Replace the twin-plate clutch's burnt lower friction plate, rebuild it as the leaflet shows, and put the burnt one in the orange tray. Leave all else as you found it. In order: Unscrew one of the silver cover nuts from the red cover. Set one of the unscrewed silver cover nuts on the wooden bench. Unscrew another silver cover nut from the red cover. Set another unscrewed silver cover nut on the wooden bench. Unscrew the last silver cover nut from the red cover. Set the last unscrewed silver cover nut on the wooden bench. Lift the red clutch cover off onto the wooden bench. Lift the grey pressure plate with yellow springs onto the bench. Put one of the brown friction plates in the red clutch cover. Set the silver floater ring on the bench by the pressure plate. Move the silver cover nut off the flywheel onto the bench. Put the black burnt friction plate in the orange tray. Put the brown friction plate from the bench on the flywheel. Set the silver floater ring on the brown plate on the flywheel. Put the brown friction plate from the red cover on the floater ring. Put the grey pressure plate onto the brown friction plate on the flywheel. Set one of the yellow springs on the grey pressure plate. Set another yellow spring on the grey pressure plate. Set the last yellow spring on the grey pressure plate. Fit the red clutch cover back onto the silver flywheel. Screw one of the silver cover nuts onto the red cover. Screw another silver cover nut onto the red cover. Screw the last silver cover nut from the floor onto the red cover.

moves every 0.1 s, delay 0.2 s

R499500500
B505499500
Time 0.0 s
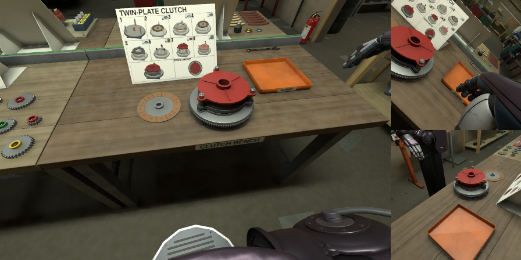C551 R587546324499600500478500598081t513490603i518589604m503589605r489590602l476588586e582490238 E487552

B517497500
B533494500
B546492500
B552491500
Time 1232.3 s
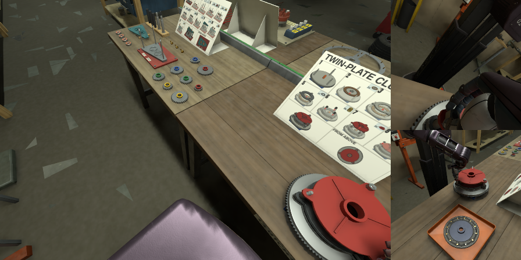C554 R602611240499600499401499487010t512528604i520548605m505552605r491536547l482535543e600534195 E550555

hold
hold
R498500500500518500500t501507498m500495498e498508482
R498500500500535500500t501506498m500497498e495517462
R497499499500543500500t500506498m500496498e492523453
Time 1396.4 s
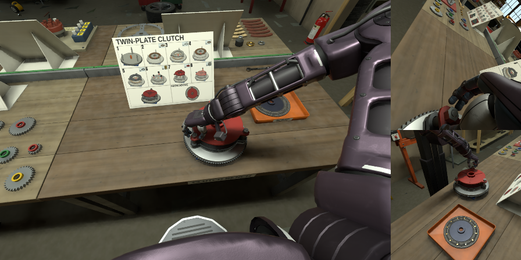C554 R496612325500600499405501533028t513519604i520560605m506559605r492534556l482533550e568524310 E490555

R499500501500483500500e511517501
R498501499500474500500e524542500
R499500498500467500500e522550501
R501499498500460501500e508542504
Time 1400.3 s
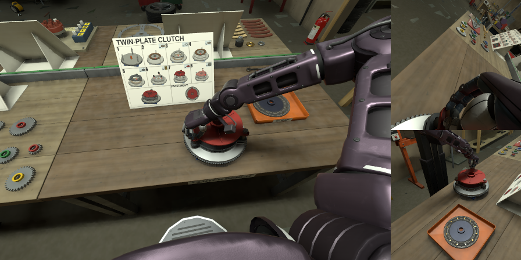C554 R496612325500600499400500506010t513529604i520549604m506553605r492535547l482535543e572531310 E490555

R499500497499520500500t500506498m500495498
R499500499500525500500t500507498e531544495
R500500500501530500500t502508498m500494498e523545496
R500500500501537499500t502509497i500497499m499492497
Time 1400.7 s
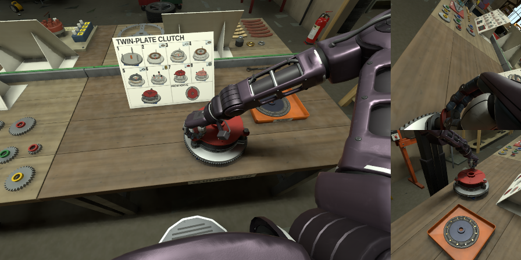C554 R496612324500600498405501531010t511528604i519548604m505554605r491536547l482535543e571528309 E490555

R499500500500542499500t502509497i499496499
R499500501500544500500e486520510
R499500501501545500500e474512515
R500500500501545500500e463498518
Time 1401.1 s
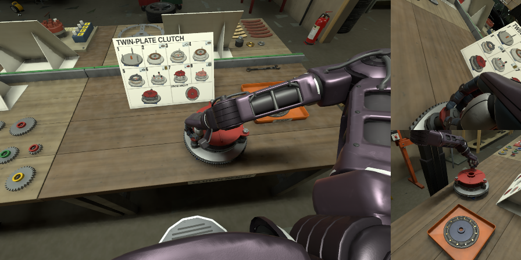C554 R496612325500600498433501574010t513529603i520549605m505554605r491536547l482535543e576544310 E490555

R499501500500545499500t499509497i499495498e449477520
R499501500499544499500e434453516
R500500500500544499500t498505499i500497499m500495498e428447508
R501500500500545499500t499505499e433457500
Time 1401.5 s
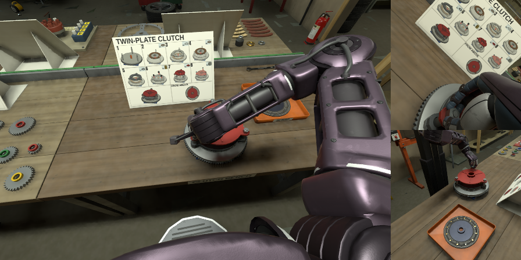C554 R495611325499600499497501600009t513529603i520549604m505553605r491536547l482535543e555536318 E490555

R501500500500541499500e448474497
R500500499500526499500e470488497
Rt499508497e489497499
R501500498500501500500t500507498i499498500
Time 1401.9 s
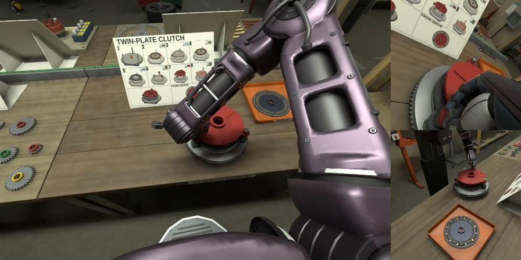C554 R496612326499600500548501588010t513528604i520548604m505553605r491536547l482535543e534524318 E490555

Rt500508497i499498499
Rt500509497i499497499m500495498
Rt499504499i500498499m500497499
Rt500499500i501500500m500501500
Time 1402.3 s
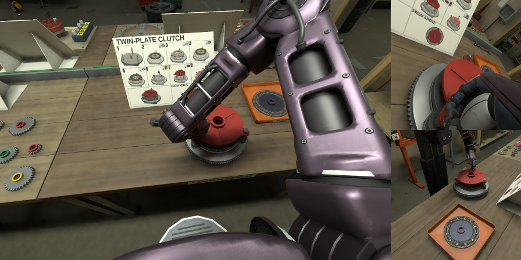C554 R496612326499600500550500587010t513528604i520549605m505552605r491536547l482535543e533524318 E490555

Rt500497500i500502500m500503500
Rt499496500i500505500m500505500
Rt499493500i500510500m500506500r500499502l500499501
Ri500510500m500504500r500499503l500499503
Ri499506500r501498504l501498504
Rm500501501r500499505l500499504
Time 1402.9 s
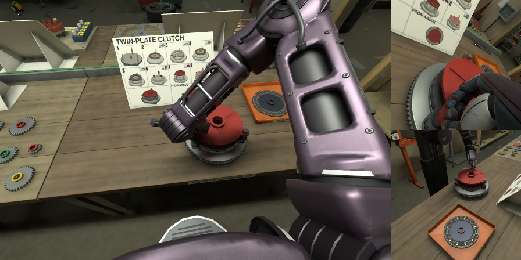C554 R496612326499600500549501587023t513522604i521556605m505558605r491535548l482534543e533524318 E490555

hold
Rr500500503l500500503
Ri500499501l500500501
Rr500500502l500500502
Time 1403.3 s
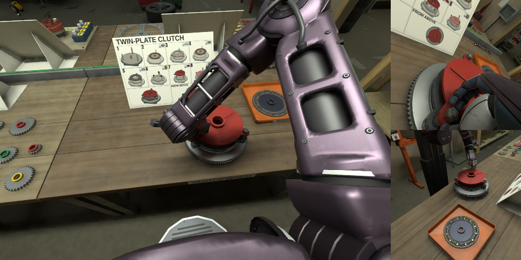C554 R496612326499600500549501587028t512519604i520560605m505560605r492534554l482533549e533524318 E490555

hold
R499500499500495500500
R499500500500476500500e509489496
R500500500500457500500e522485494
R500500498500447500500l501500500e542495496
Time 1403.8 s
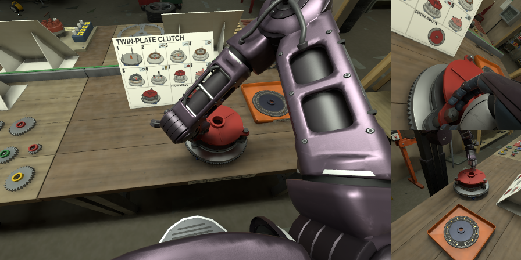C554 R496612326499600500544501590028t512519604i520559606m505560606r491534555l482533550e534524318 E490555

R500500498499445501500e565514497
R501500499499444501500e577527492
R501500499500445501500e572529485
R501500499501445501500e556522483
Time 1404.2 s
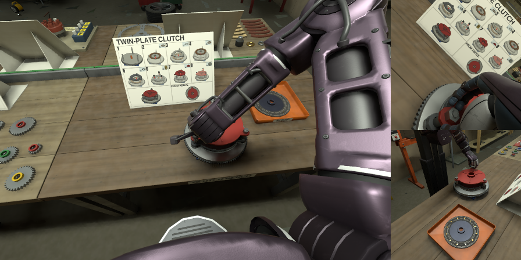C554 R496612325500600498463502593028t512519604i520559606m505559605r492534555l482533550e557526315 E490555

R499500499500448501500e534508486
R499499500500462501500e514498492
R498499502500477502500e500490497
R499499501500484501500
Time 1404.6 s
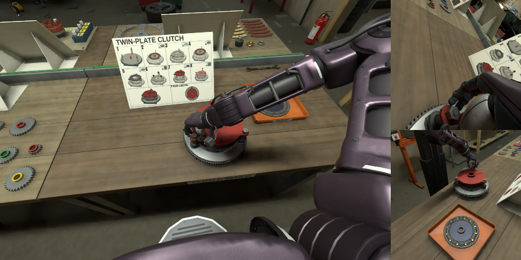C554 R496612325501600499412501548028t512519604i520559606m505560606r492534555l482533550e571530310 E490555

R499500499500486500500
R500499499500486500500e486484501
R500499499500486500500e492492501
R500500501500486500500e499500501
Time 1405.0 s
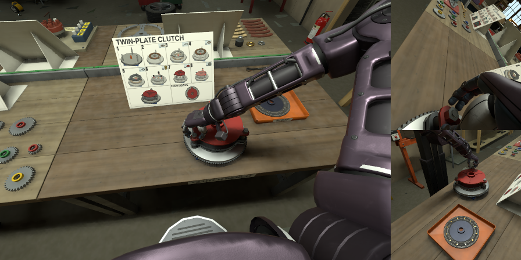C554 R496612325500600498404501527028t512519604i520559606m505560606r492534555l482533550e567523310 E490555

R499501501501482499500e512520501
R498500499500474500500e524543500
R500499498499467500500e523549500
R501499498499461501500e507541504
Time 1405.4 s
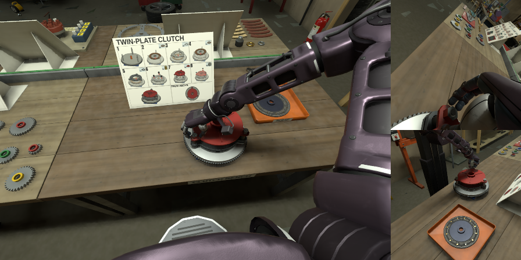C554 R496612326501600499400501507028t512519604i520559606m505560606r492534555l482533550e568525311 E490555

R500499499500454501500e489530510
R498500499500448501500e476522514
R498500499500445500500e466513516
R499500499500452500500e466505514
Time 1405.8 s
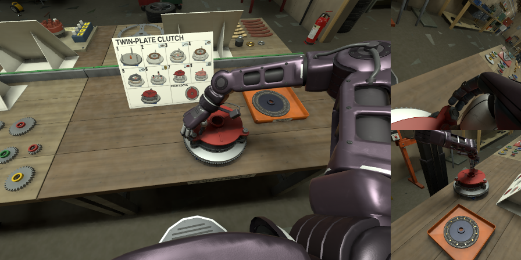C554 R496612326501600499413500451028t512519604i520559606m505560606r492534555l482533550e571542313 E490555

R500499499500472500500e478499508
hold
hold
hold
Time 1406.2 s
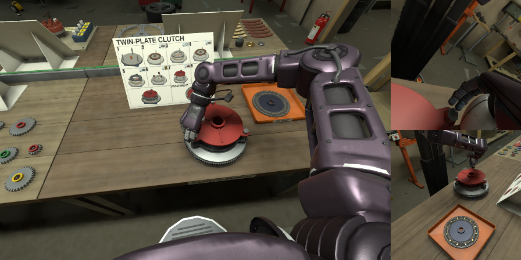C554 R497612326500600498451499413028t512519604i520559606m505560606r492534555l482533550e560545318 E490555

Rt500502501i500495500m500496500
Rt500509501i500494500m500494500
Rt500507501i500493500
Rt500505500i500495500m500494500
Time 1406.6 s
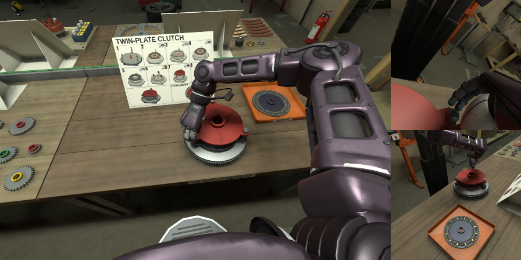C554 R497611326501600499451499413022t512522605i520555606m505557606r492534555l482533550e559544318 E490555

Rt501504499i500496499m500497499
R499500499t501509497i500495498m500495498r500500498l500500499
Rt501513496i499494498m500493497l500500498
Rt501513496i499494498m500493497r500500497
Rm500492497l501500498
Rr500500498l501500498
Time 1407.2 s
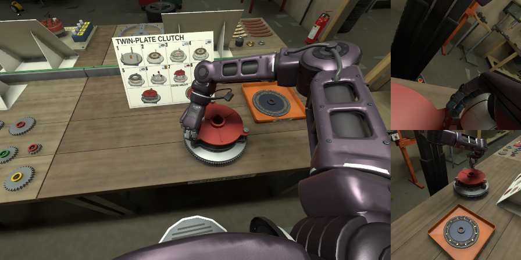C554 R497611326501600499451499413010t513529604i520549605m505553605r492534554l482533549e559544318 E490555

Rr500500498
Rr500500498l500500498
R499500499501506500500t501511496m499493497r500500498l500500498
R499500498501522500500i499496499r500500498
R499500498500537500500t500510497r500501498l500500498
R499500498500544500500t500508497i499497499m500495498r500501498e529490487
